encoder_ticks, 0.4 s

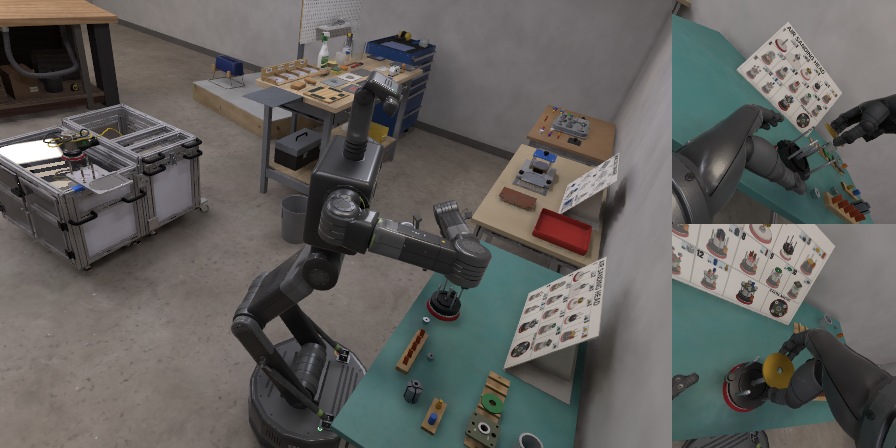R joints 88 7 -99 107 -120 110 -42, 396 3 970, 1 0 -100, 77 -64 1, 52, tips 15 12 124, 24 80 125, 6 79 125, -10 42 56, -22 42 51. L joints -20 14 1 111 96 -38 3, 362 113 903, 19 -98 -9, -98 -19 0, 96, tips 15 12 123, 21 -106 124, 4 -106 125, -13 -107 122, -28 -104 102. Torso joints 347. Base. Camera 105 -1127 1840, -9 82 -56, 97 21 14
3049,2123,921,3261,684,3302,1568,52,15,12,124,24,80,125,6,79,125,-10,42,56,-22,42,51,1821,2203,2057,3316,3141,1617,2078,96,15,12,123,21,-106,124,4,-106,125,-13,-107,122,-28,-104,102,347,0,0,2048

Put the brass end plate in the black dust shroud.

3065,2096,875,3242,710,3263,1606,37,16,27,123,24,71,124,7,73,123,-10,43,56,-21,41,52,1820,2204,2058,3316,3141,1617,2079,96,15,12,123,21,-106,124,4,-106,125,-13,-107,122,-28,-104,102,347,0,0,2048
